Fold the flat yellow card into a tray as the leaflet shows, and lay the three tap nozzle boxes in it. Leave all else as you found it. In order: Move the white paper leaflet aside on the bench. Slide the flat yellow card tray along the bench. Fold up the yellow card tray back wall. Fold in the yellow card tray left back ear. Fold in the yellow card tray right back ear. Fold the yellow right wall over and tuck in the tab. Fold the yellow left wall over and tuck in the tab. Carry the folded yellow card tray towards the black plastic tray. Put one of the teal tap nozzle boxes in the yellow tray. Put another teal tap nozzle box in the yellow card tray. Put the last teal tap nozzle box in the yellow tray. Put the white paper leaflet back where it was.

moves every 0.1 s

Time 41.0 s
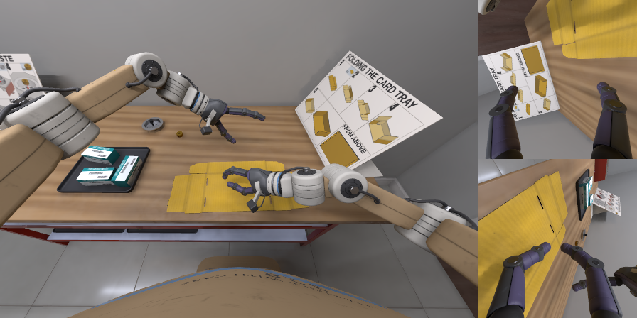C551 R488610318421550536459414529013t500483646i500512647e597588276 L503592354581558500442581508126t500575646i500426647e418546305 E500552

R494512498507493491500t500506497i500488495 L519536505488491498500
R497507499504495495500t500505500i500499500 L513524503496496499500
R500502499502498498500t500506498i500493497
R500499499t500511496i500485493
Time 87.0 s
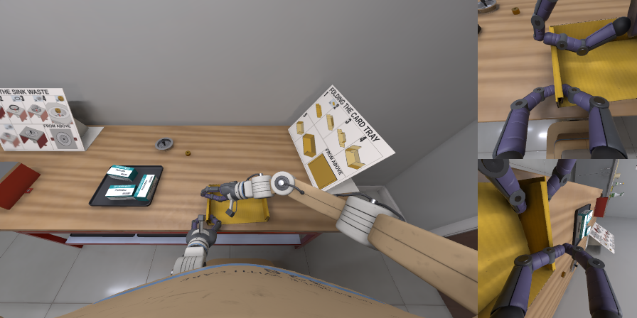C551 R466646323415552512449414506000t500503639i500514647e567593283 L468655305499564577600503499004t500512644i500492643e422608225 E500552

R503512500t500447511i500502499 Lt500485493i500520490
R500504500t500438507i500515499 Lt500481490i500526486
R497497500500500499500t500433504i500522500 Lt500480490i500527485
R495495500t500439502 Lt500479489i500527484
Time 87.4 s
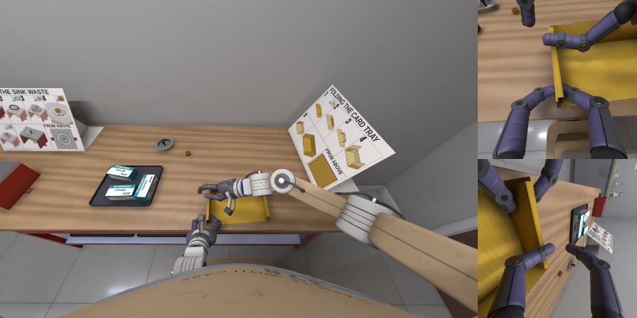C551 R464641323415551512449414506025t500483644i500525647e567592283 L468655305499564577600503498003t500512644i500492643e422608225 E500552

R495495500t500445498i500510500
R495490501
R497483501
R505471500t500470496
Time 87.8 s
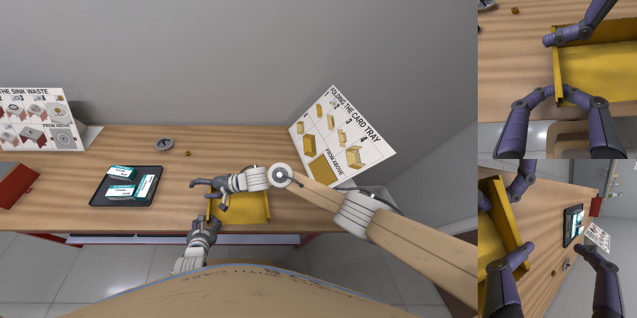C551 R461634323416552512448415506070t500448646i500535647e566590285 L468655305500564577600502498003t500512644i500493643e423608224 E500552

R514461499t500483497
R531465499t500502500
R547477500500500501500t500526503e544494500
R557484501t500529503e551493495
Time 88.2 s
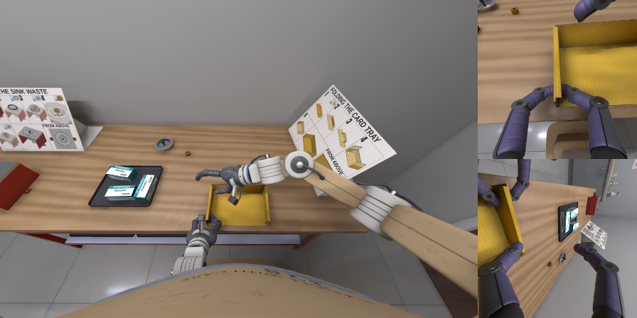C551 R472622323416552512448415507077t500441645i500535647e578588285 L468655305500564577600502498003t500512644i500492643e423608224 E500552

R557486501t500522501e549491492 L500498499
R556488501499501501500e547491488 L500486500e508499493
R557489501497504502500 L500471502t500481490i500525486e516498485
R555493502492512506500 L499462504t500487494i500517492e523496481
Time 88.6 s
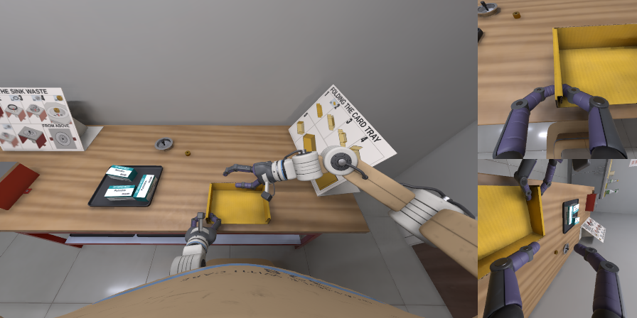C551 R495617324415551514450414510056t500463646i500535647e597585280 L468650305500564577600502498003t500512644i500492643e425608220 E500552

R551497502488519509500t500501500 L498462506e527494482
R544501503485523511500 L489465511501498501500t500484492i500520490e528494486
R539503503484525512500 L478468518501496501500t500482491i500523488e526496494
R534504504484526512500 L467477525501495500500t500479489i500526485e513501508
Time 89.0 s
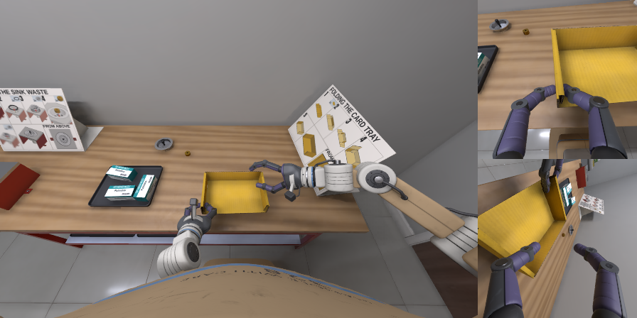C551 R513617326415544530469413539055t500464646i500535647e610586265 L463636310498564577600503500003t500512644i500492643e435606215 E500552

R533504504484526512500 L459485531501494500500t500478488i500527484e501505519
R532503503484526512500 L456490533501493500500i500528484e495506524
R532503503484526512500 L456491532500493500500t500480490i500525487
R532503503484527512500 L456490532500493500500t500478488i500528484
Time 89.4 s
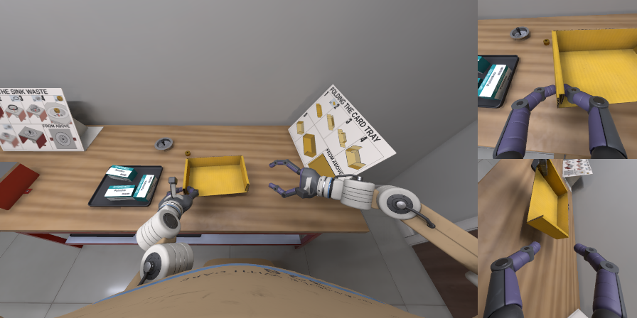C551 R528619328423540550503424565055t500464646i500535647e617587250 L446631324491564576600503509003t500512644i500493643e434608224 E500552

R531503503484526512500 L457491531501493500500
R531503503484526511500 L456491531501493500500t500480490i500525486
R532502504484526512500 L455491532500493500500t500479489i500526485
R531502504485526512500 L456491532500493500500t500478488i500528484e478499530
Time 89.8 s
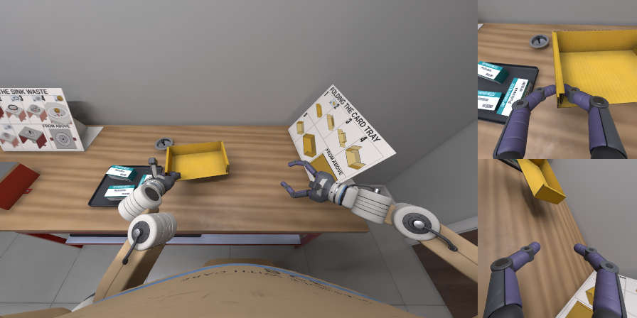C551 R542620331438542567540444572055t500464646i500535647e620586240 L428628337483564575598503519003t500512644i500493643e427609237 E500552

R531503504484526511500 L457491532501493500500e478497527
R531502504484526511500 L455490532501493500500
R532502505484526511500 L456490531501494500500
R532502505484527512500 L456490532501494500500
